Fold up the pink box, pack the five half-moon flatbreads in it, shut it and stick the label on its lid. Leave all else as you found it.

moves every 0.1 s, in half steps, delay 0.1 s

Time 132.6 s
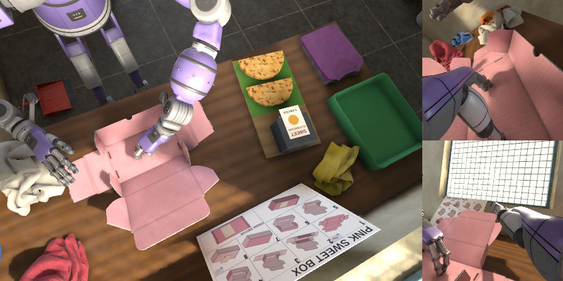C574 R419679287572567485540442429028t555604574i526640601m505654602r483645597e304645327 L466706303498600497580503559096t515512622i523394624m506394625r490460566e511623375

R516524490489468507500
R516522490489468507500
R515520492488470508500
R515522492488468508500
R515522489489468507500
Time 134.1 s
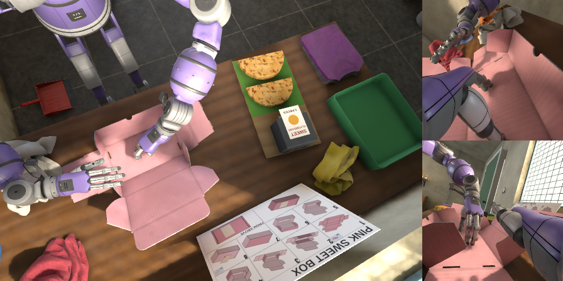C574 R435699276557570542580441491028t555604574i526640601m505654602r483645597e344668310 L466706303498600497581503559096t515512622i523394624m506393625r490460566e511623375

R517542483 Lm497501502
R497530500
R490516512
R487506521m500499501
R486502525i500503496m500499501
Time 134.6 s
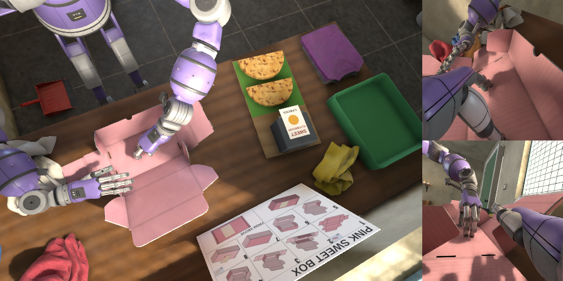C574 R435705277556569545581442490028t555604574i526641601m505654602r483645597e347670311 L466706303498600497580503559096t515512622i523394624m506393625r490460566e511623375

R484502528m499499500
R482502530
R482506530r500499501 Lm496501503
R484510528m500501499
R485512527
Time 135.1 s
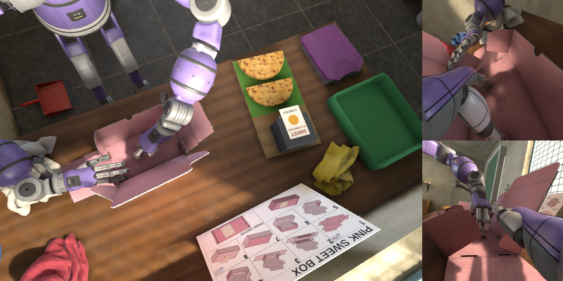C574 R431705286556570545581442490028t555604574i526641601m504653602r483646596e336670315 L466706303498600497581503559096t515512622i523394624m506393625r490460566e511623375

R485516524r499499502
R488520516
R495520506r499498503 Lt500495501
R500518500r498498502
hold
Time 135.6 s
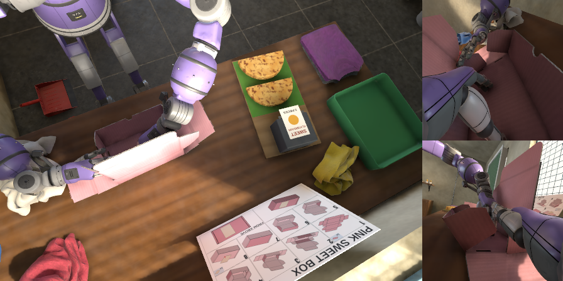C574 R428707290557570544580441491028t555604574i526641601m504654601r484648594e333671318 L466706303498600497580503559096t515512622i523394624m506393626r490460566e511623375

Rr497497503 Lt501495501m497502501
Rr497495506
Rr496495506
Rr496495506
Rr496494506
Rr496494506
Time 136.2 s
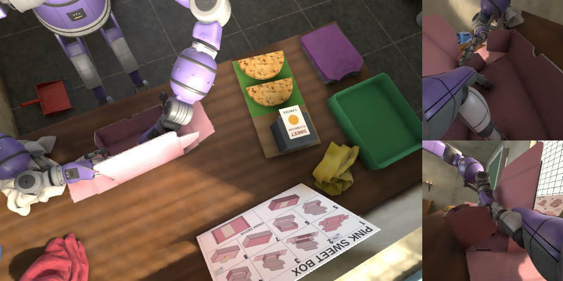C574 R428707290557570544580441491028t555604574i526641600m504654601r483645597e333671318 L466706303498600497580503559096t515512622i523394624m506393625r490460566e511623375

Rr496495506
Rr496495506
Rr496495506
R500514497r496495505
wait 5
Lt502495501m498503503
hold
hold
hold
hold
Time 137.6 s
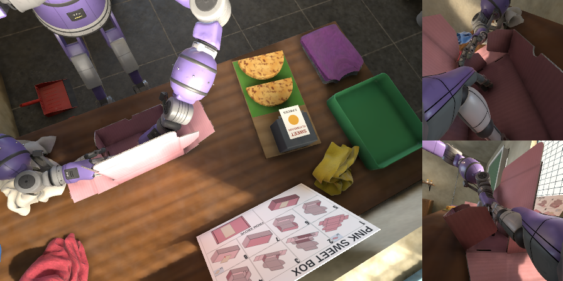C574 R428707290557570544580440491028t555604574i526641600m504654601r482646596e332671318 L466706303498600497580503559096t515512622i523394624m506393625r490460566e511623375

Rr497497504 Lm497503502
hold
Rr497497504
hold
Rr497496505 Lt501495501
Rr497496505
hold
hold
Rr497494507 Lm497504502
hold
hold
Rr497495505
Rr497494506
Rr497494506
Rr497494506
hold
Rr497494506
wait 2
L499510502
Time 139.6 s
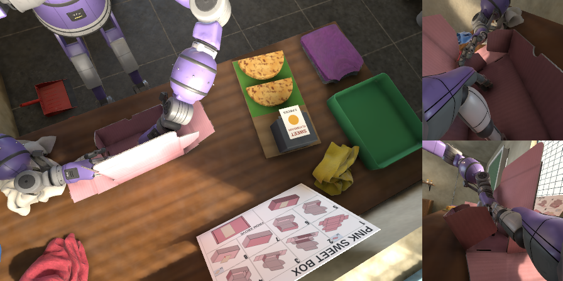C574 R428707290557570544580440491029t555604574i526641600m504654601r483643599e332671318 L466706303498600497580503559096t515512622i523394624m506393625r490460566e511623375

L496488499507498495500
L494466495t501499501
Rr496496504 L491444495t499499501i500504501m501505499
Rr495496504 L485426503503502500500t499500501m502502498
L475420513501508498500t499495501i500506501m503499498
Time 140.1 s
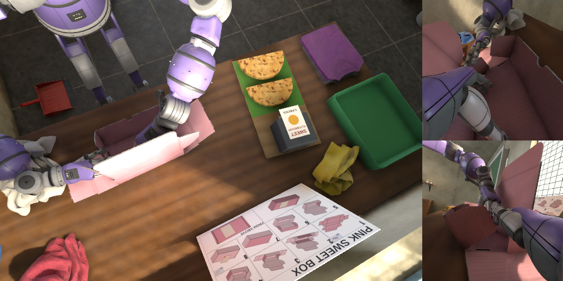C574 R428707290557570544580440491029t555604574i526641600m504654601r484642599e332671318 L464697303500600500580500560095t516508623i523396625m504399627r490460566e510613375

Rr495497504 L467430529495512496500i500506500m502502499
L458452543490512494500t500493501i500503501m501502500r500500499
Rr495497503 L454488560482512490500t500481502i500508502m500510501r500500498
Rr495497503 L453514570476512488500t500496500i501505500m500504500r500499500
L468516549485508493500i500502499m500504500r500500501e476448503
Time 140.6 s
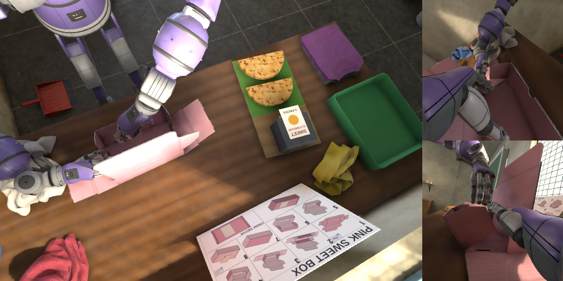C574 R428707290557569544580440491029t555604574i526641600m504654601r483644598e332671318 L454685314506599489586500551075t515495626i523405627m506404626r490460565e506594381

Rr495497503 L487506518i500499499m500502500r500500501e506502505
Rr495497504 L500504500t500496500i499500500m500504500e529538512
L503504497500500500500t501481500i500508501m500510499r500500497e535550517
Lt500498500i500501500m500501500r500500499e537560518
Rr495495505 Lt500506499i501500499m500498500r500500501e537566521
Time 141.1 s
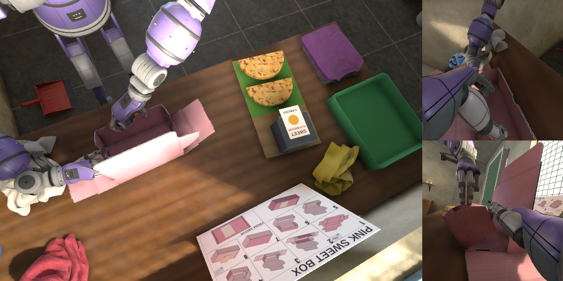C574 R428707290557569543579440491029t555604574i526641600m504654601r482648594e332671318 L451686318508598484587501549062t516488625i523410626m506412625r490460565e512602384

Lr500500502e534572521
Rr495494507 Le530578518
Rr496493508 Le521574518
Re506504500 Le514574515
Le511576515
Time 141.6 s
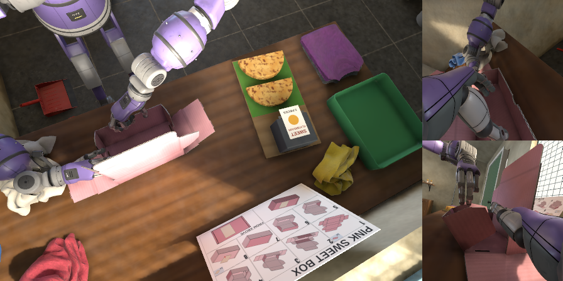C574 R428707290557570543579440491029t555604574i526641600m504654601r482646597e333671318 L451686318508598484587501549075t515498624i524408625m506408625r490460566e519622388

Rr495496504 Le507576514
Rr495495505 Le499572510
Rr496495505 Le495574509
Rr496493506 Le489574507
Rr496494506 Le485574505
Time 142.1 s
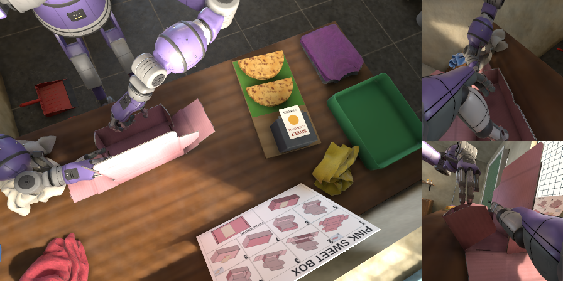C574 R428707290557570543580440491029t555604574i526641600m504654601r482645597e332671318 L451686318508598484587501549075t515498624i524408625m506408625r490460566e518642391

Rr496494506 Le479574503
Rr496494506 Le473576503
Rr496494506 L500500497e469572500
Le462574499
Le456572496
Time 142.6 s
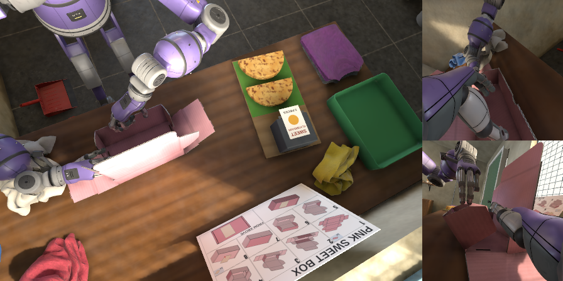C574 R428707290557570544580440491029t555604574i526642600m504654601r482642599e332671318 L451686318508598484587501549075t515498624i524408625m506408625r490460566e510663391

Le449570495
L496504505498502499500t500496500i500504500m500503500e446568498
Ri500501499r496496504 L480514533488506492500t500494501i500503501m500502500e467554527
L459528563478508486500t500486501i499507501m500506500r500500498
Rr496497504 L451540569472510484500t500495500i500505500m500504500r500500499
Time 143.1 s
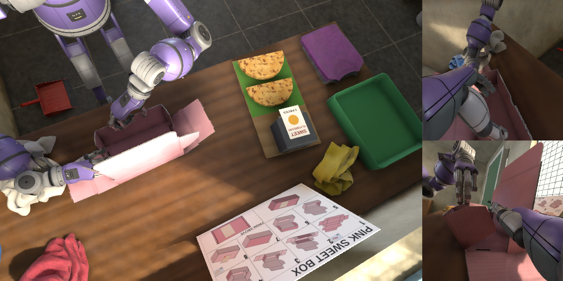C574 R428707290557570544580440491029t555604574i526642599m504654601r482642599e332671318 L448688323511597478589501546068t515494624i524411625m506410625r490460566e500679397

Ri500501498 L457548550475512486500t500497500i500507500m500507500r500500501
Rr496497504 L477558502485508493500t500498500i500503500r500500501
Rr496497504 L501560456497502497500t500497500i500505500m500505500
Ri500500499 L513532448506500502500i500505500m500505500
Rr496496504 L513496464513500506500t500499500i500501500m500502500
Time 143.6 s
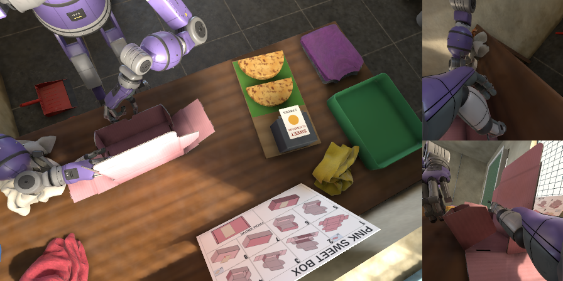C574 R428707290557569543579440491028t555604574i526640601m504654601r482647595e332671318 L443702325517592464591500541053t515486625i524419626m506418625r490460566e497685404

Ri500501499r496496505 L514482475519500508500t500490499i500505500m500506499r500500498
Ri501504495r496495506 L514482475522500511500t501480497i499509499m500510498r500500497
Rr496494507 L514484475526500512500t501479495i499511498m499511497r500500497
Rr496494507 L514486475528500513500t500507501i500497500m500498501r500500502
L515490476528500513500t499515502i501493501m500493502
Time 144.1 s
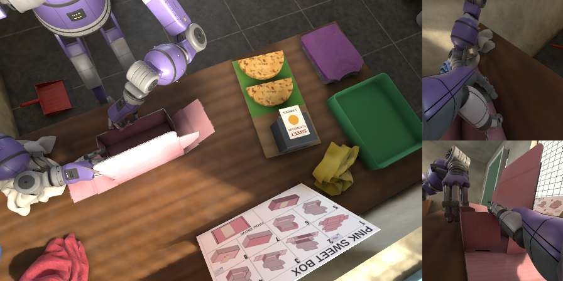C574 R428707290557570543579440491028t555604574i526640601m504654601r482648594e332671318 L446697319508598483591500541022t516467621i523430624m506429623r490460563e496680391

R500516500505500504500 L514492478526500512500m500491502
R501522496495500503500 L507494485516500506500m500493501
R504530493483500501500r496494506 L502498491
R504532493477500499500 L501500496500498500500m499497500
R505532491480500499500
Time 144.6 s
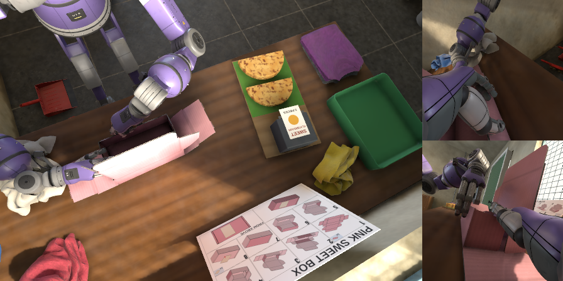C574 R429709288559573535578438499028t555604574i526640601m504654601r482646596e332672319 L447696316501600499591500540048t515484624i524422626m507420626r490460566e495677385

R502524494489500501500t502500500r498493507
Rt502499501r498493507 Lm499500500
Rt501499503r499493507
Rt499499503r499495505 Lm499501500
Rt499499503r500496504 L502502501498500499500
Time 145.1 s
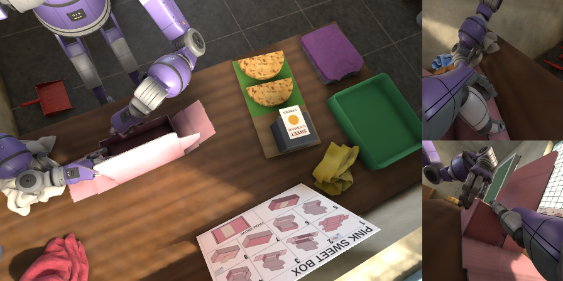C574 R429710287561574528577436504027t557605572i526640601m504654601r481643599e333672319 L448696316501600498591500541048t515485624i524422626m506420625r490460566e495677386

Rt500498503 L503500518487500494500m499501500
Rt500498504 L507496541475502489500
L519472558477502490500m500501500e541498566
Rt498498504r499498504 L533450566484500494500m501501500
Rt499498504r500498503 L548442554493490502500
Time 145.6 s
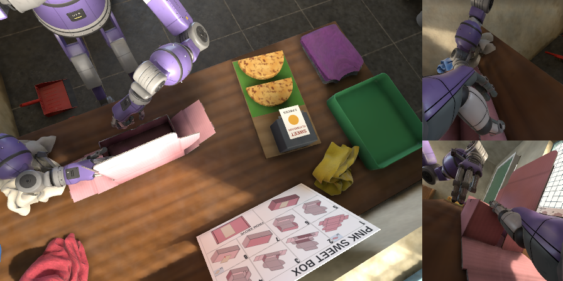C574 R429710287560574529577436504028t557604573i526640601m504654601r482642599e333672319 L451691325508598483592500540048t515485624i524422626m506421626r490460566e503676399

R500520500t497498504 L555448537499480510500
Rt498499504 L557460523501472514500
L555470516500468516500
Rt497499504r499496504 L556474511500466516500
Rt498499504 L557474510498466517500
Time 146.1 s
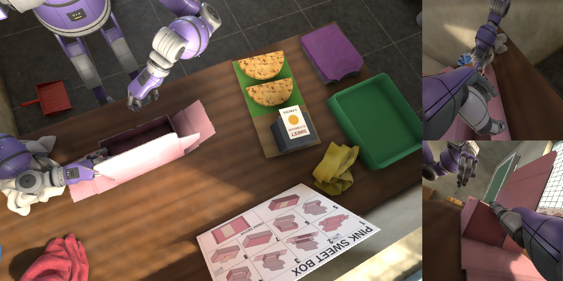C574 R429710287561574529577436504028t556604574i526640601m504654601r483643599e333672319 L465679334502598481579510560048t515485624i524422626m506422625r490460566e510672414

Rr499498503 L557474510498466517500
Rt498498504 L557474510500466516500
Rt496499504 L556476508498466514500
Rt498498504r499496504 L559478505497468516500
Rt498498504 L568484503493474518500
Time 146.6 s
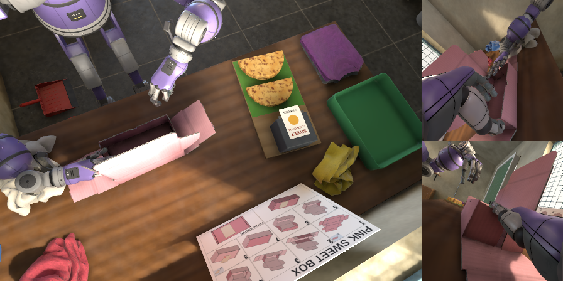C574 R429710287561574529577436504028t555604574i526640601m504654601r483645597e333672319 L480672337493597478554522581048t515485624i524422626m506422625r490460566e513669427

L581490498487480521500
Rr498497504 L584506491480494520500
Rt498498504r498497504 L587518485474506518500
Rr498497504 L589524479470512516500
Rt497499504 L586524476469514515500
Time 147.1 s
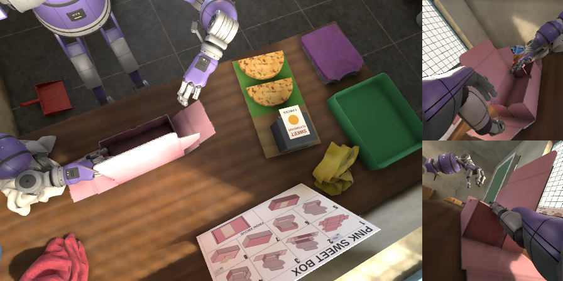C574 R429710287561574529577436504028t555604575i526640601m504654601r482645597e333672319 L502672335477589461542545579048t515485624i524422626m506422625r490460566e509674433

Rt499498504r498496504 L583524474470514516500e485530447
Rt498499503r498496504 L583530474471514515500e491520434
Rt499499503r499496504 L575548486475514513500e497506436
Rr499497504 L562568498480516511500e498498441
L524584497485516511500
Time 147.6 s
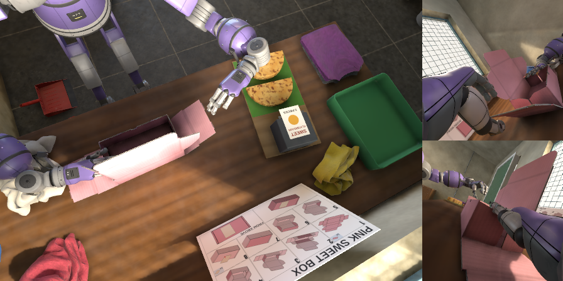C574 R429710287560574529577436504028t556604574i526641601m504654601r482644598e333672319 L523681330458571444542571557048t515485624i524422626m506422625r490460566e506678417

Rt498498504 L491586489491514508500
Rr499496504 L485556490495508503500
R502522501t499498503r499497504
Rr499496504
Rr499495505
